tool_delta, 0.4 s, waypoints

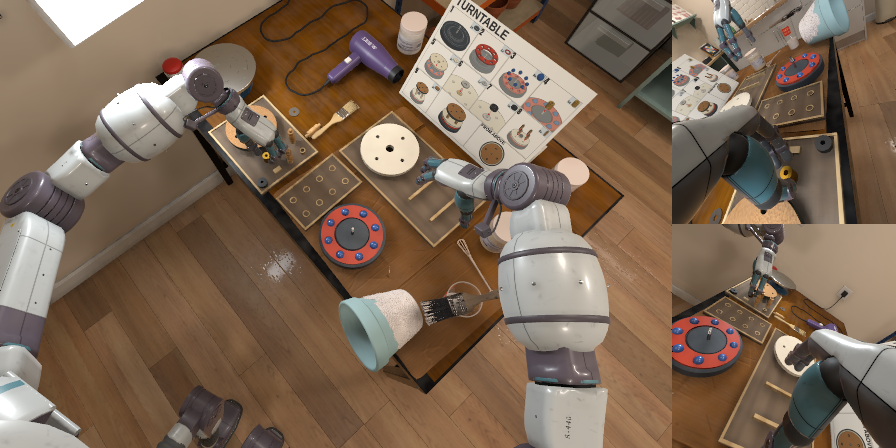R 238 792 345, 0 100 0, -61 0 80, 119, tips 21 -14 151, 30 130 153, 6 130 154. L -209 900 535, 0 100 0, -94 0 33, 26, tips 21 -35 153, 33 -81 155, 9 -81 155. Base. Camera 1695, -1 94 34, 100 1 0

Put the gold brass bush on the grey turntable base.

R500500500t501500500i500500500m500500500 L501500513500500500501t500500500i500500500m500500500 B500500500
